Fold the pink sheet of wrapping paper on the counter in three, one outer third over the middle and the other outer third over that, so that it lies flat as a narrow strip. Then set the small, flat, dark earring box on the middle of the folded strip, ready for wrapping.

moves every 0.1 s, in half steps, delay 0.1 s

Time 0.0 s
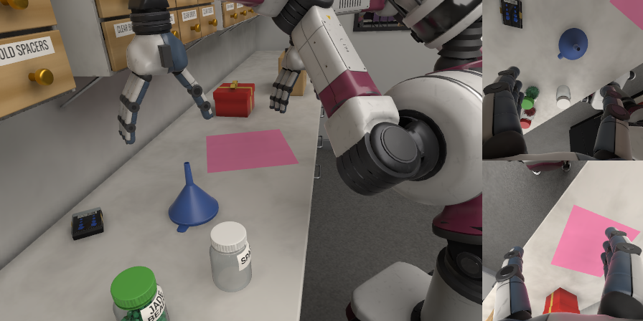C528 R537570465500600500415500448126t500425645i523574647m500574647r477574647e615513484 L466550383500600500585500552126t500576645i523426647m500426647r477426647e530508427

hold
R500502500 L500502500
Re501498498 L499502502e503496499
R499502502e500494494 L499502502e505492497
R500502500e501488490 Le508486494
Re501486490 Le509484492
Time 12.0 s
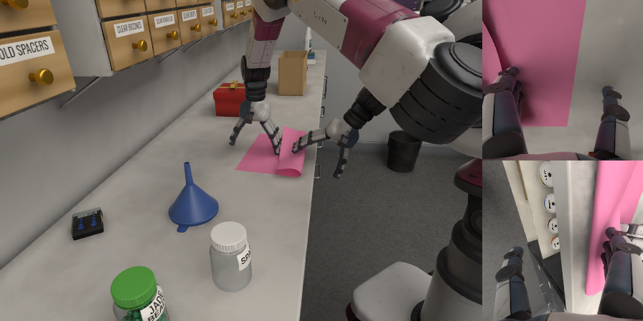C528 R552616460444582514420443519126t500425645i523574647m500574647r477574647e639529494 L506606475496600502405496532126t500576645i523427647m500426647r477426647e523496416

R509518497 L493488502
L486472504i500502501
L482458504499500502500i500498500m500499500r500499500
R502504501 L479452506i500497499m500499499r500499499
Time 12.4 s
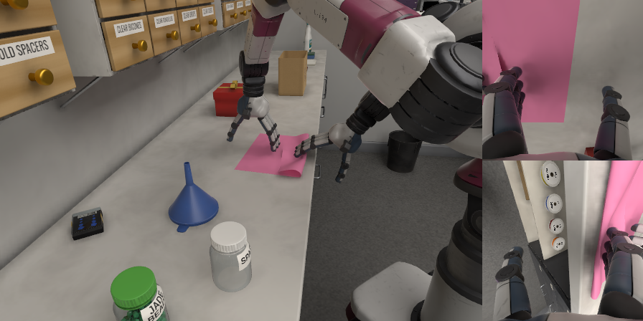C528 R553618460444582514421442519126t500425645i523575646m500575646r477575646e640531494 L503601476495600502405495532126t500576645i523429648m500427647r477427647e523494414

Ri500498501m500498501r500498501 L482458504
Rm500497501r500497501 L491478503
Ri500497501 L497494501r500499500
Ri500496501
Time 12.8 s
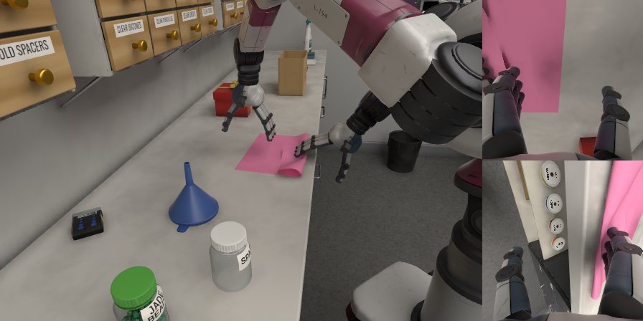C528 R553618460444581514421442519126t500424645i523575646m500575646r477575646e640531494 L501595476495600502405495532126t500576645i523426647m500426646r477426647e522492413

Rm500496502r500496502
Ri500496502
Rm500496502r500496502
Ri500496502 L498504499
Rm500495502r500495502 L496528501
L495552503
L497556503
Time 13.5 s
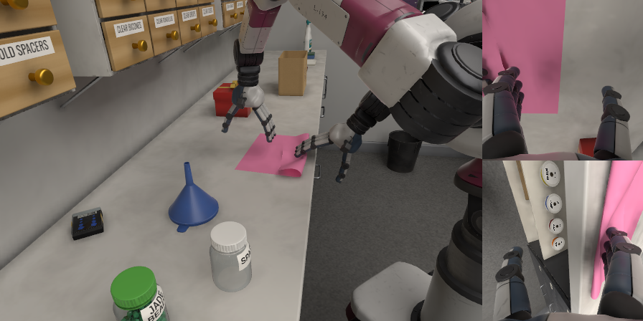C528 R553618460443581514421442519126t500424645i523575646m500575646r477575646e640531494 L500597476495600502405495532126t500576645i523426647m500426646r477426647e522493413

Ri500496501 L499544502
R500498500 L500524500
R500494500i500496501m500495501r500495501
R496494501499502497500 L499506496500498500500
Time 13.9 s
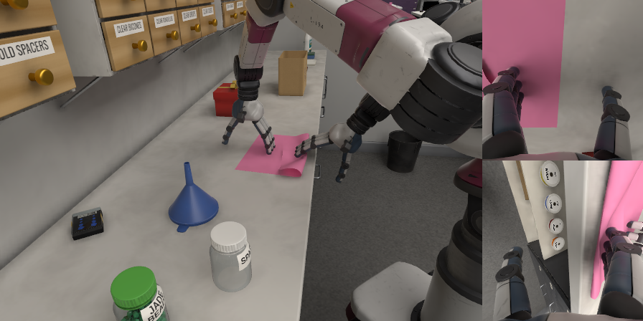C528 R553618460444581514421442519126t500424645i523573647m500574647r477574647e640531494 L500606477495600502405495532126t500576645i523426646m500426646r477426647e521499416

R494496500499506497500i500499501 L501504490500494500500
R492498499500508500500i500502500r500499500 L500504487499494502500
R489498501500506500500m500501500r500501500 L500504487499494502500r500501500
R489502501500506500500i500502499m500503499r500503499 L500504487499494502500m500500501
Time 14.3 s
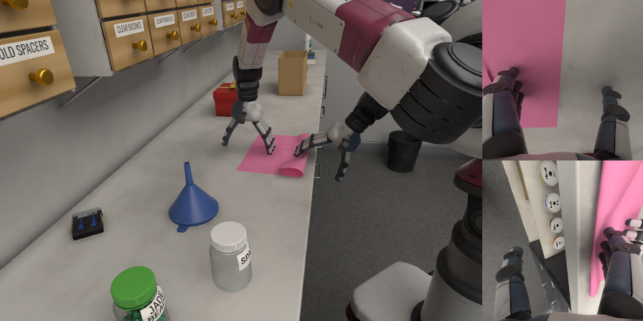C528 R552617460445582516421443522126t500424645i523573647m500570648r477570648e638530494 L500607475496600501404496528126t500576645i523426646m500426646r477425647e520498415

R492504499500506500500m500504499r500503499 L500504487499494502500
R496508499r500503499 Li500501501
R498510499 L499504496
R500508500r500501500
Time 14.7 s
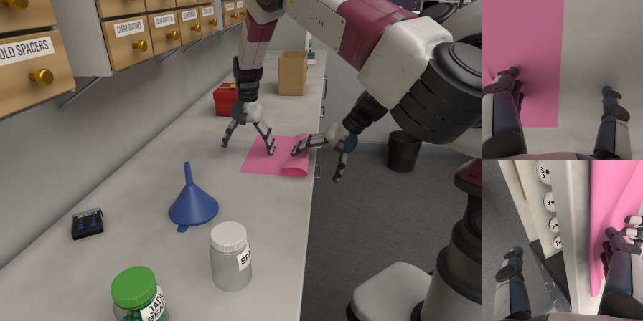C528 R550618460445582517422443525126t500424645i523574647m500573647r477573647e637531493 L500607473496600501403496525126t500576645i523425646m500426647r477426646e520497415

hold
R499504502 L501504498501500503500
Rm500498501
Ri500498501r500498501 Lm500500499
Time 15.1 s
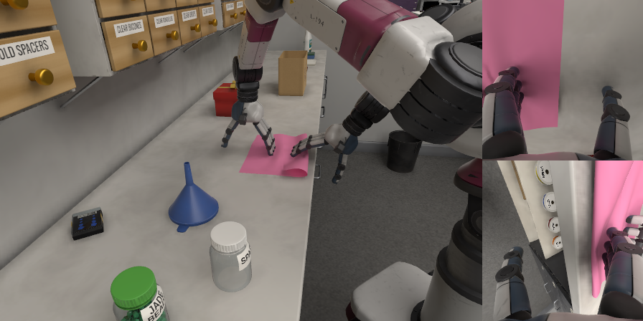C528 R550618460445581517422442525126t500424645i523575646m500575646r477575646e637532493 L500606473496600502403496524126t500576645i523426647m500426647r477426646e520496414

R500502500 Li500501500
R500494500
R499484502i500497501m500497501r500497501
R499474504501496498500i500499501m500499501r500499501
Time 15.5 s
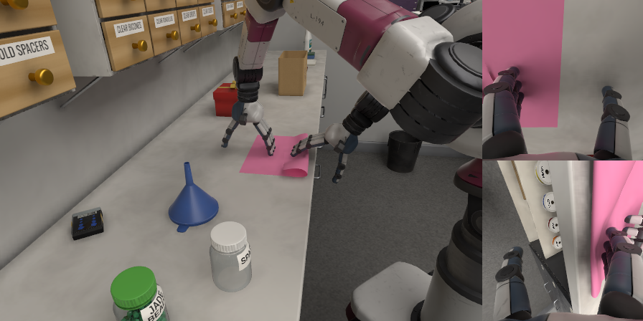C528 R550617460445582517422442525126t500424645i523574647m500574647r477574647e637531493 L500607473496600501403496524126t500576645i523426646m500426646r477426646e520497415

R501468503501492498500m500500499
R503466503500490500500i500501500m500501500r500501500
R506464502500492500500 Lm500501501
R515464499
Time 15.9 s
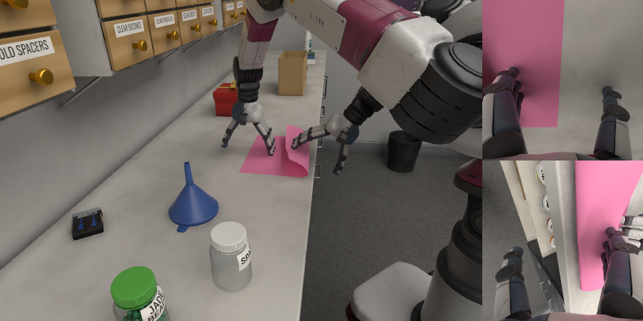C528 R551610460444582515421442520126t500424645i523574647m500574647r477574647e639523493 L500607473496600502403496524126t500576645i523426646m500426646r477426646e521496415

R525464494498498499500 Li500502501
R539472490
R551484487
R557502487
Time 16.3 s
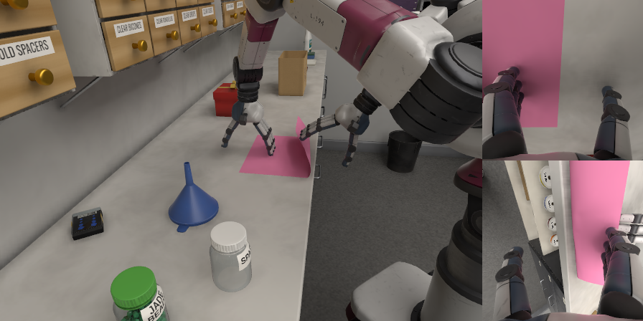C528 R559603458444582513420443519126t500424645i523574647m500574647r477574647e646519495 L500607473496600502403496524126t500576645i523426647m500426647r477426646e520496414

R554518489 Lr500500501
R534516492
hold
hold
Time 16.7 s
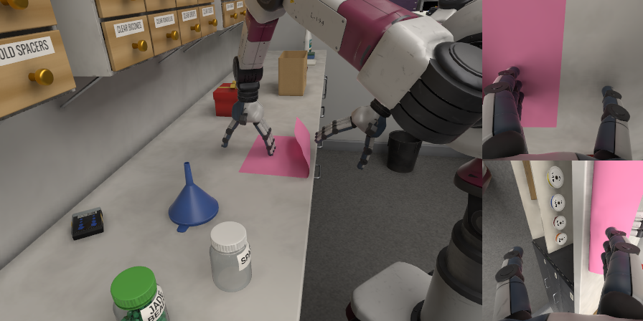C528 R567606457444582513420443519126t500424645i523574647m500574647r477574647e651521496 L500606473496600502403496524126t500576645i523426647m500426647r477426647e520496414

hold
hold
R482504477500506500500 Lr500501500
R463508454500510500500
R451508452500512500500 Li500502500
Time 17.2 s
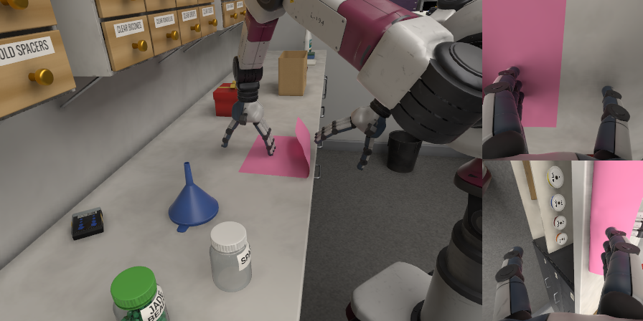C528 R564606453445582515421443522126t500424645i523574647m500574647r477574647e644523495 L500606473496600502403496524126t500576645i523426647m500426647r477426647e520496414

R449506462500510500500 Lr500501499
R451504482502508501500
R454502499
R457508509500502500500
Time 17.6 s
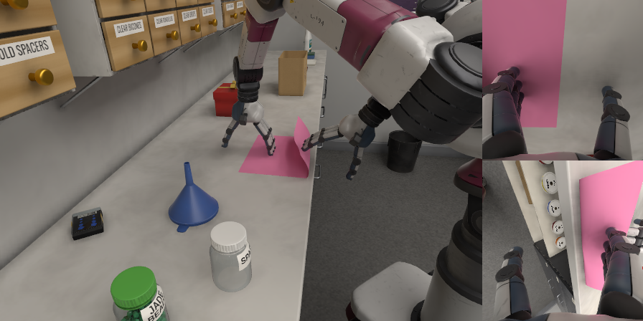C528 R554608447446582519423443527126t500424645i523574647m500574647r477574647e631526490 L500607473496600502403496525126t500576645i523426646m500426647r477427646e520496414

R462514513 Li500501501r500499501
R473522516500498500500
R484526522500496500500
R499530529500494500500 Lm500501500
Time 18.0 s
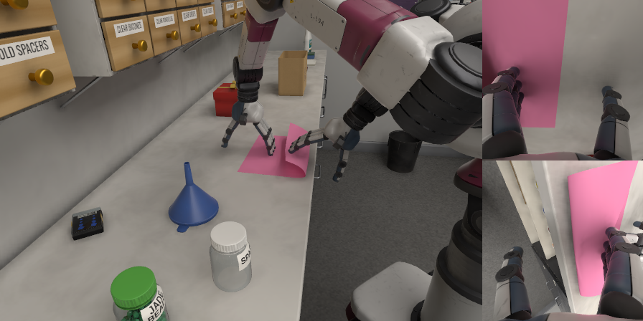C528 R547610449446582519422443527126t500424645i523574647m500574647r477574647e628527489 L500607473496600502403496524126t500576645i523426646m500426647r477426647e520496414

R510532533499492502500
R518530535499488502500 L498500499
R521526532500488500500 L498492499r500500499
R513514519500492500500 L499478496
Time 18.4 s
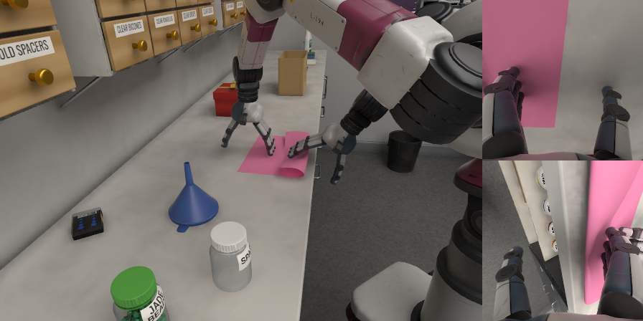C528 R549618457445582515421443521126t500424645i523574647m500574647r477574647e635531493 L500606473496600502403496524126t500576645i523426647m500426646r477426647e521496414

R506506506m500499500r500499500 L501464492i500499500
L503454486
Ri500497501m500497501 L506452483e516458482
Rr500497501 L506468487e514472490
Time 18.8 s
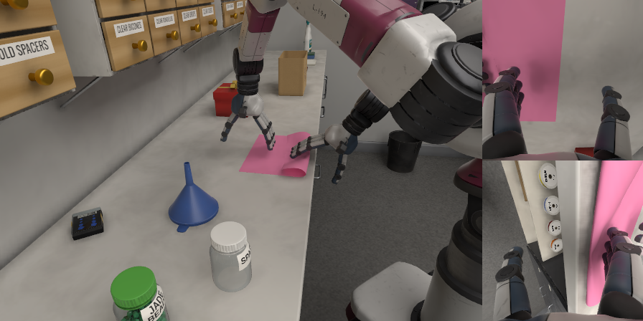C528 R550618458444581514421442519126t500424645i523576646m500576646r477576646e637531493 L500598471495600502403495525126t500576645i523426647m500426646r477426646e523488411

Ri500496501m500496501 L503488497e503492497
Rr500497501
Ri500496501m500496501
Rr500497501
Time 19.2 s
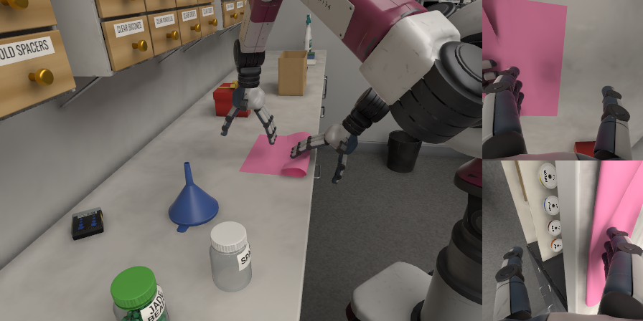C528 R550618458443581514421442519126t500424645i523575646m500575646r477575646e637531493 L501595470495600502403495525126t500576645i523426647m500426646r477426646e523487410

Ri500496501 Le477506488
Rr500497501 Le457512477
R500504500i500496502m500496502 Le444522473
Le442526470
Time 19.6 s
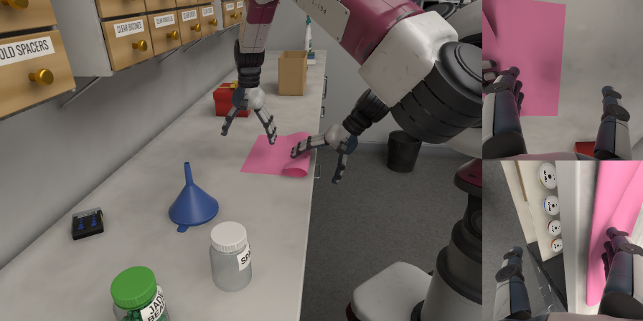C528 R550618458443581514421442519126t500424645i523574646m500575646r477574646e637531493 L501595470495600502403495525126t500576645i523426647m500426646r477426646e515490406

Rr500497501 L500500500e442532470
Le448536474
Ri500496502m500496502 Le449540475
Rr500497501 Le448550474
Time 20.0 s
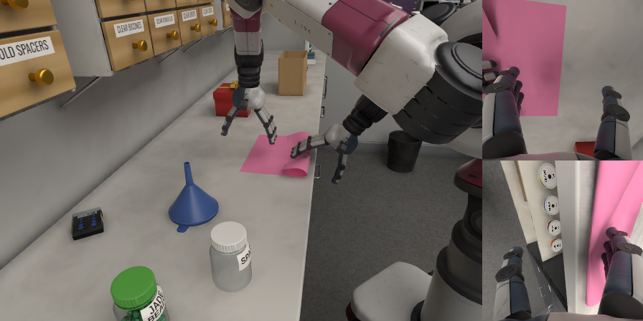C528 R550618458443581514421442519126t500424645i523575646m500575646r477574646e637531493 L501595469495600501403495525126t500576645i523426647m500426646r477426646e504497400

Le454552474
L520504473e461528466
Ri500495502m500495502 L551498435500498500500e477480450
Rr500497502 L574498404500496500500e485460444
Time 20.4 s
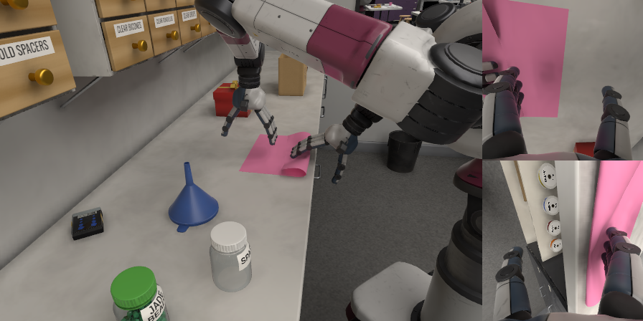C528 R550618459443581514421441519126t500424645i523575647m500575647r477574646e637531493 L504596466495600502403495524126t500576645i523426647m500426646r477426646e496501392

L578498399e494456449
Ri500495501m500495501 L565516418e497474470
Rr500497501 L543540447496498499500e499500497
L523552474
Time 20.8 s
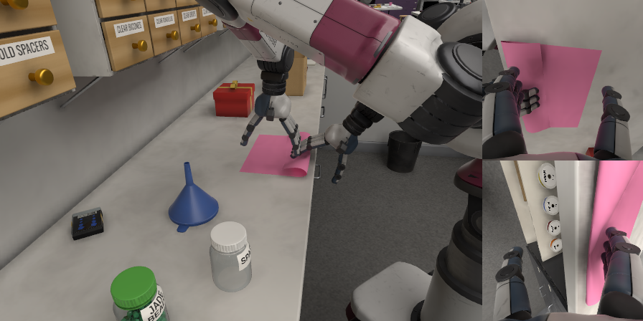C528 R550618459443581514421441519126t500424645i523574647m500574647r477574647e637531493 L519597447494600502403494523126t500576645i523426647m500426646r477426646e495496385

L511556491
L505540497
L500518500501500498500
Ri500496502 L494488500r500500501
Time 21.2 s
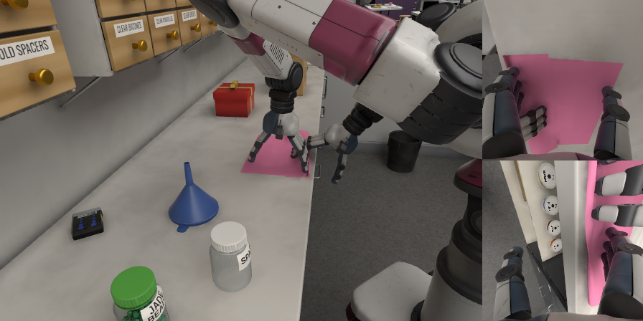C528 R550618459443581514421441519126t500424645i523574646m500574646r477574647e637531493 L521606445495600501403495522126t500576645i523425647m500426646r477426646e495499388

Rm500496502 L487454502i500501500
L481440538
L477454587r500501500e518504535
L487472622e531524571
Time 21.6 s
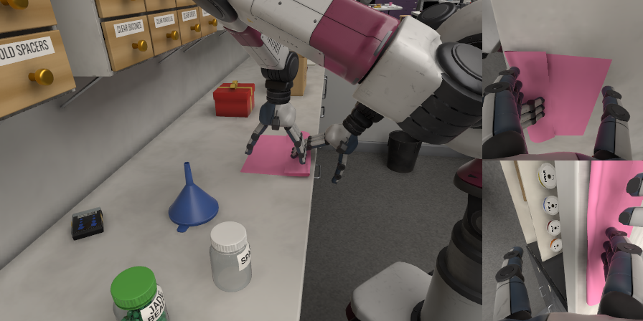C528 R550618458443581514421441519126t500424645i523574647m500574647r477574647e637531493 L518597450495600502403495522126t500576645i523426647m500426646r477426647e496497389

L505482630e544530589
L532490625e559534595
L561502615e570536595
L565524589e564540580
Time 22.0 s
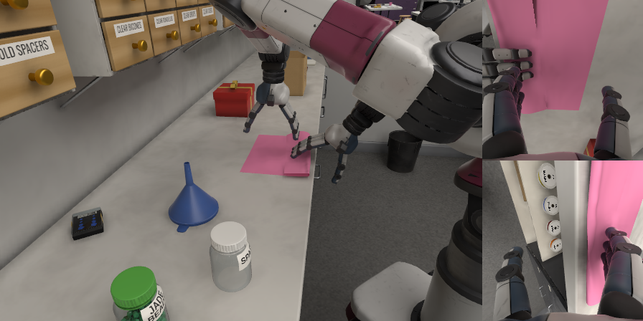C528 R550618458443581514421441519126t500424645i523574647m500574647r477574647e637531493 L521594477495600500403496522126t500576645i523426647m500426646r477426647e508504409

L548542558
L527554528
L512558508
L504544501
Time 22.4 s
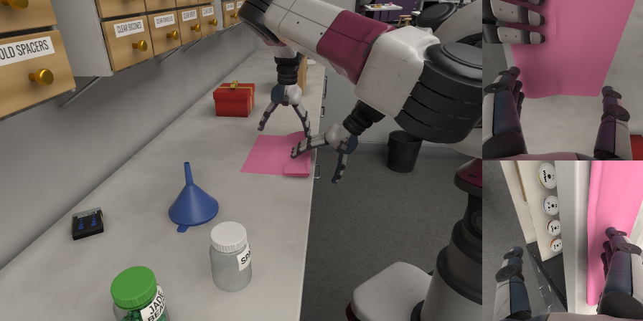C528 R550618459443581514421441519126t500424645i523574647m500574647r477574647e637531493 L530603488495600500403495522126t500576645i523426647m500426646r477426647e515512418

Rr500498501
R509490503m500497502 L496486501
R523468508 L489452503i500499499
R550464508i500499500m500499500r500499500 L482440492499486502500i500499500
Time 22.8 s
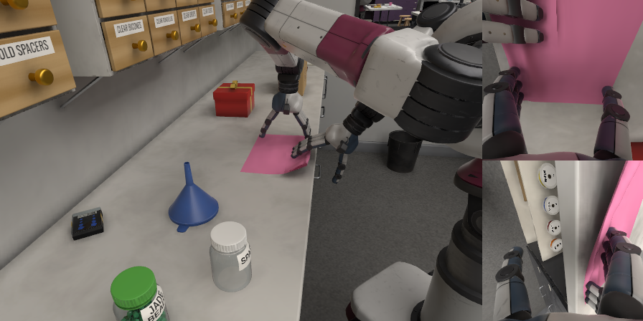C528 R551617459444582514421442519126t500424645i523571648m500572648r477573647e639528494 L530604488495600501403495522126t500576645i523427647m500426646r477426646e515510417

R585480503i500503499m500502499r500501499 L477456467499464502500e479462468
R605502508r500502499 L477478450500446500500
R607516515m500503499 L474488445500434500500
R589528538 L480490441500424500500
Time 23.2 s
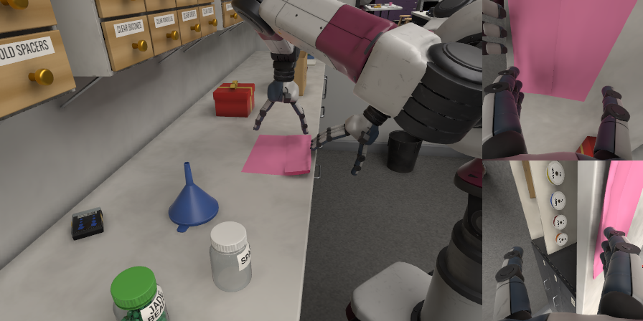C528 R570613461444582514421442519126t500424645i523573647m500573647r477573647e658527498 L525596480495600500400495492126t500576645i523425647m500426646r477426646e510502410

R561540569 L492492436498416499500
R539550591 L504494436498410499500e494458466
R530552599 L516496438498404499500
R528552600 L530496442500400500500
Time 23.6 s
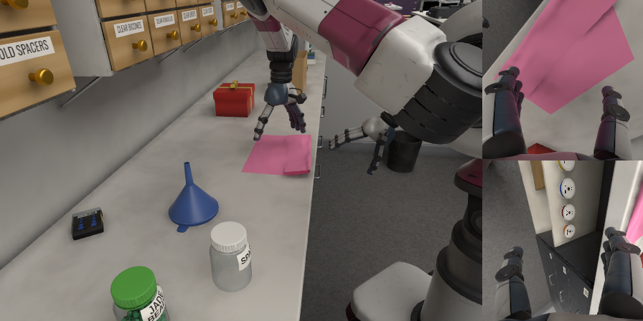C528 R582622476444582513420443519126t500424645i523573647m500574647r477574647e674529498 L524594467496600497425495434126t500576645i523426647m500426646r477426646e510492403

R530550599 L542496449500398500500
R524536573 L554498459499396497500
R509516535 L561502470499396497500e550462508
L563502481498398499500e560466516
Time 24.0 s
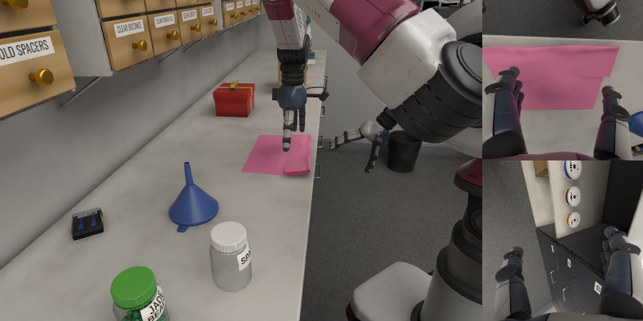C528 R587631494444582513420443519126t500424645i523573647m500574647r477574647e678530498 L534593457499600495492495400126t500576645i523426647m500426646r477426646e519482402

L564504492498400499500e566472522
L565504503500402500500e568478523
L561506508501408498500e568484523
L555508512501414498500e566488522
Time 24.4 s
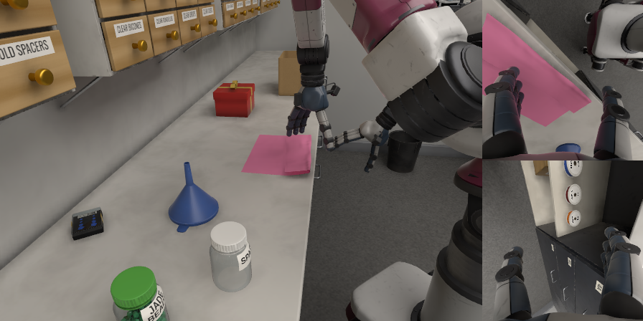C528 R587631494444582514420443519126t500424645i523573647m500574647r477574647e678530498 L548594455502600496561495421126t500576645i523426647m500426646r477426646e535476407

L549508512500422500500e563494521
L543510510500432500500
L537510508501440498500
L525508506501460498500
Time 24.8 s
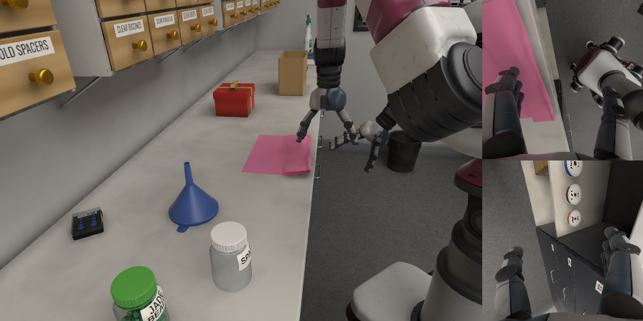C528 R587631494444582514420443519126t500424645i523573647m500574647r477574647e678530498 L558596458504600498594495466126t500576645i523426647m500426646r477426646e547475411

L510502501500482500500
hold
hold
L500504500
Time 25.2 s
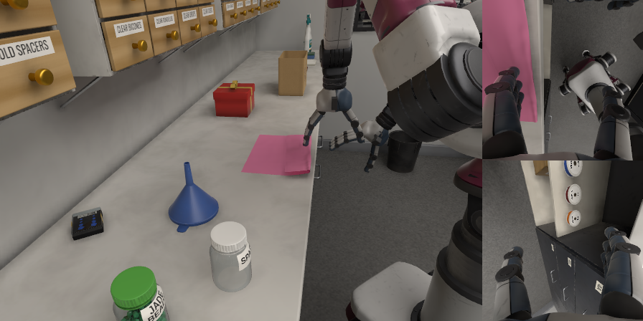C528 R587631494444582514420443519126t500424645i523573647m500574647r477574647e678530498 L560597458505600499598495479126t500576645i523426647m500426646r477426646e549475412

L502514501
L502524501
L502530501
L504532499500498500500
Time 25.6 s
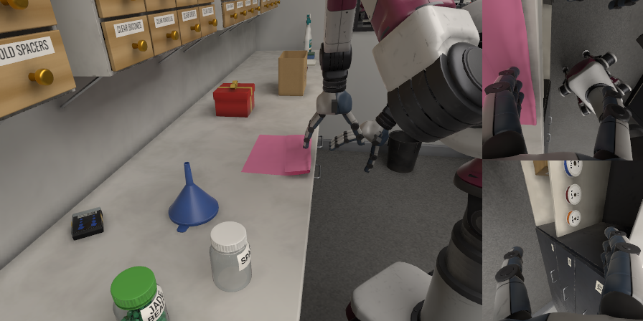C528 R587631494444582514420443519126t500424645i523573647m500574647r477574647e678530498 L561600458505600498598495478126t500576645i523426647m500426646r477426646e550478414

L504532499
L504530499
L502518501
L499506496501502498500i500501500
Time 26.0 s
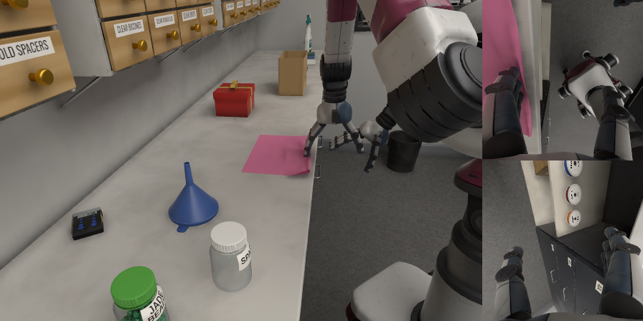C528 R587631494444582514420443519126t500424645i523573647m500574647r477574647e678530498 L562606459505600499598495479126t500576645i523424646m500426646r477426646e551481417

L491500478499518491500
L483496456494536485500i500502501m500500501
R498500499 L473496441492548485500i500502501
L468496432494556487500
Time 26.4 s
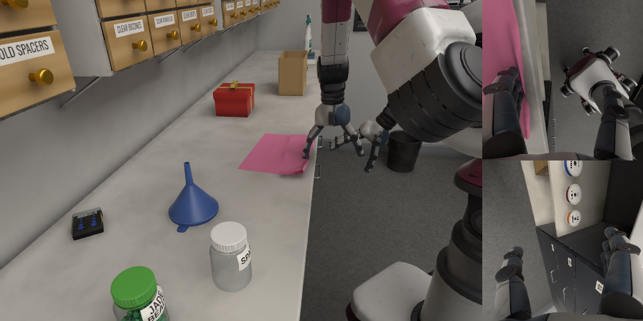C528 R587631494444582514420443519126t500424645i523573647m500574647r477574647e678530498 L559605453509599496592490463126t500576645i523424646m500426646r477426646e541480413

L456498430491564489500i500503501r500501501
L445498431491568491500i500504501m500501500e410512461
L435498436490574492500e413514458
L425500441490578492500r500502501e425516460
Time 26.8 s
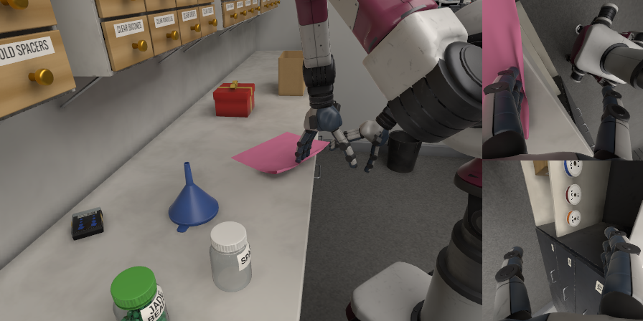C528 R587631494444582514420443519126t500424645i523573647m500574647r477574647e677530498 L549604438511599487564483425126t500576645i523426647m500426647r477425646e524480405

L417500453491582495500e436518464
L410500466490584499500e443520468
L405502481491586501500i500500501
L404502496494588500500i500499500
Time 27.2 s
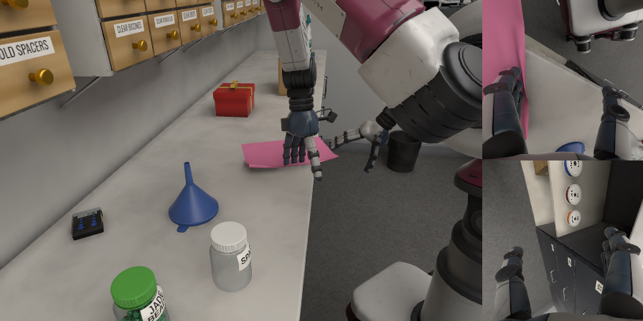C528 R587631494444582514420443519126t500424645i523573647m500574647r477574647e678530498 L531603430502598478509478403126t500576645i523427647m500426647r477426647e512483397

L406504515496588501500
L412504530497588501500r500502500
L423506546499588502500e473530497
R497502495 L434506558500586500500
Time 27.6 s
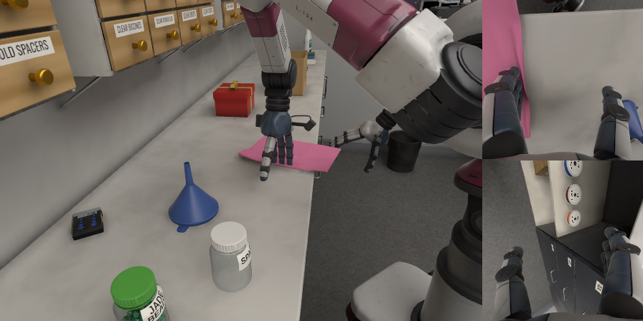C528 R587631494444582514420443519126t500424645i523573647m500574647r477574647e677530498 L512603434489598481448478417126t500576645i523426647m500426647r477427647e505488393

R485506463 L449508570503582499500
R473510428 L461508578503580497500r500500501
R466512411 L477508581503576497500r500499500
R465512410 L490510581502572494500e491544522
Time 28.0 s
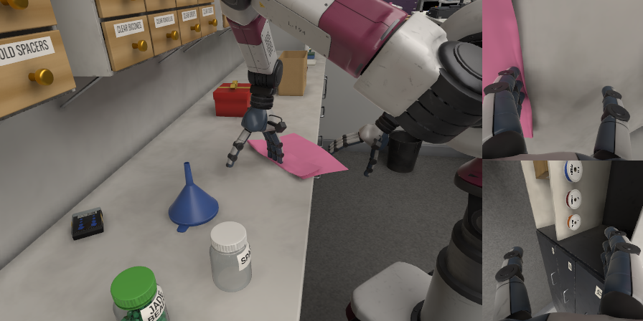C528 R583633484444582514420443519126t500424645i523573647m500574647r477574647e673537498 L503604449484598493409483461126t500576645i523426647m500426647r477427647e501495395

R466510411 L502510577502568494500e494544525
R466510411 L509512573501562492500m500499499e498542525
R465510410 L518512565501554490500e501546530
R469512416 L520514555499544489500
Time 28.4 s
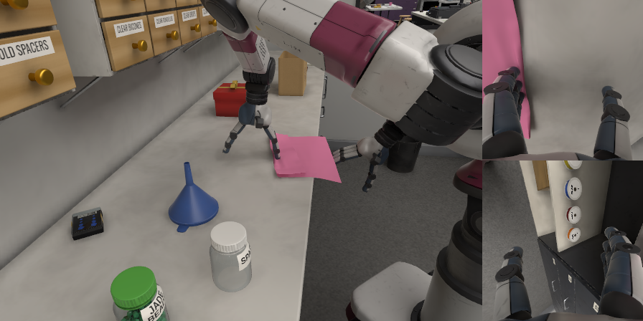C528 R576635464445582514420443519126t500424645i523573647m500574647r477574647e661547497 L504605466490600500401490508126t500576645i523426646m500426646r477426647e500505400

R480506447 L513510532500526494500
R494504481
L501504503m500500501
hold
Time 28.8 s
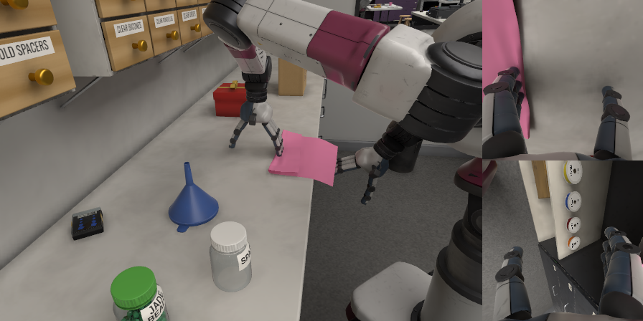C528 R572636455444582514420443519126t500424645i523573647m500574647r477574647e655551496 L506606471496600501403495524126t500576645i523425646m500426646r477426646e500509402

R500496500
R502474501 L500504500499496502500
R504448501 L499504497499494502500i500502500m500501500
R504436499
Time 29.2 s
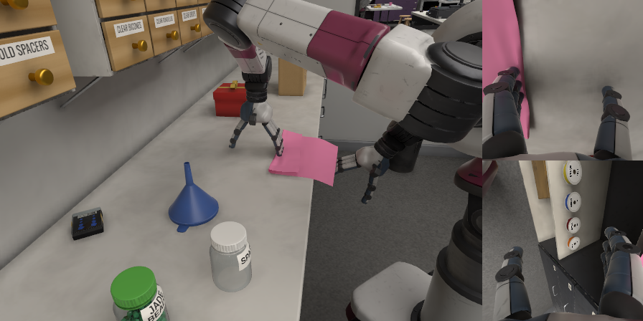C528 R573632455444582514420442519126t500424645i523573647m500574647r477574647e656547497 L506606471496600501403496522126t500576645i523425646m500425647r477426646e500509402

R504436499 L498504499501498503500
R502440501 Li500501501
R495442503 Lr500501501
R486446504
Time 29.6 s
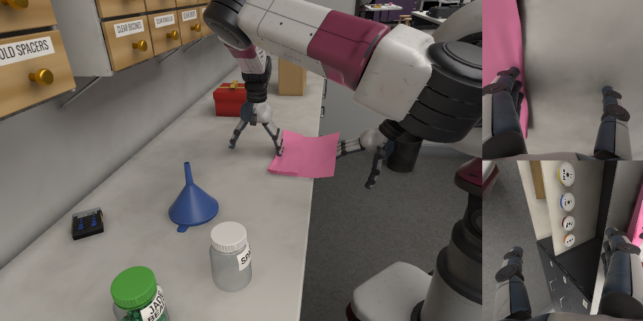C528 R574619455444582514420443519126t500424645i523573647m500574647r477574647e657536498 L506607471496600501402496521126t500576645i523426646m500425646r477425646e500509402

R477448505 Lm500502501
R468454508
R456458511 Lr500502501
R447466514
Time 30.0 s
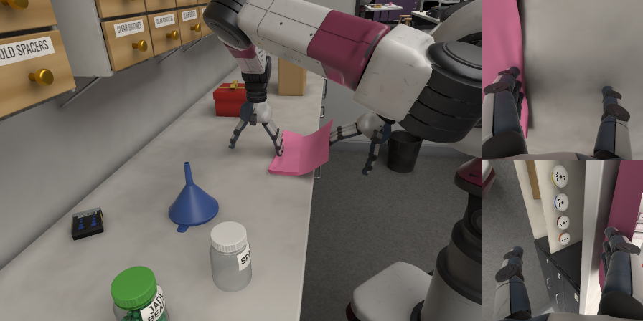C528 R568608456444582514420443519126t500424645i523573647m500574647r477574647e653527497 L506606471496600501402496521126t500576645i523426647m500425646r477425647e500509402

R440474516
R440492516
R442508515 Lm500502501
R451522513 Lr500502500
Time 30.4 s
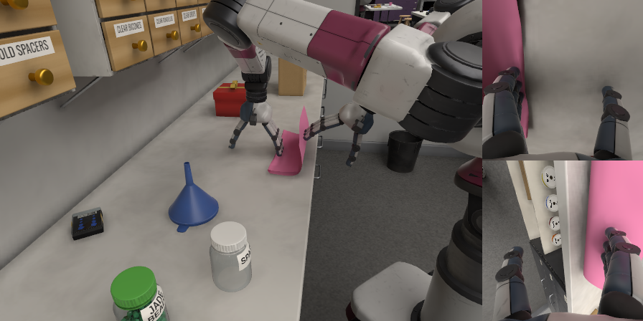C528 R556604459445582514420443519126t500424645i523573647m500574647r477574647e645524495 L506606471496600501402496521126t500576645i523426647m500426646r477425647e500509402

R463532509
R479538506
R492538504
R504538499 L500504500r500502501
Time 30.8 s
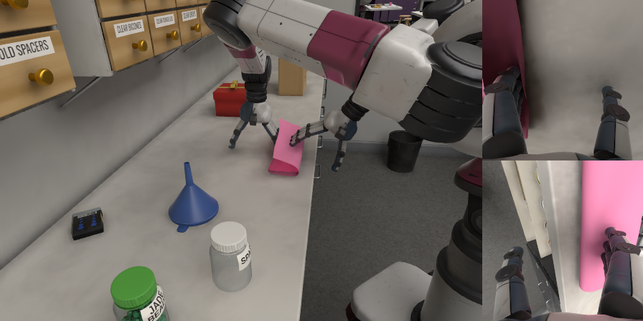C528 R549611461445582513420443519126t500424645i523573647m500574647r477574647e640530494 L506606471496600501402496521126t500576645i523426647m500426647r477426646e500509402

R509534497 Lm500502501
R511528497 L498500499
R511522497 L496492501m500502500
R507512498 L489478503m500502500r500502501
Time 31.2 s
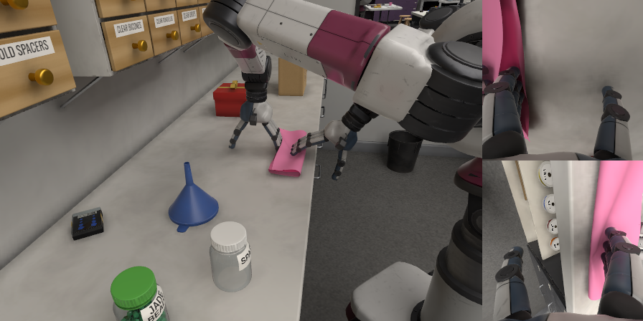C528 R551618460444582514420443519126t500424645i523574647m500574647r477574647e641535494 L506606471496600501402496521126t500576645i523426647m500426647r477426647e500508402

R504506499m500499500 L482464504
L479454506i500499500m500499500r500499500
Rr500498501 L479452506
Ri500497501m500497501 L486468504
